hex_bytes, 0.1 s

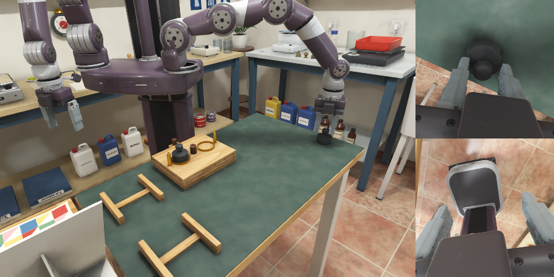R -478 329 745, 0 100 0, -96 0 29, 94. L 406 437 835, 0 100 0, -88 0 48, 40. Base. Camera 490, -3 48 88, 100 5 0

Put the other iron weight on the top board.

8008008008008008000007FD80281E800800800964800800800
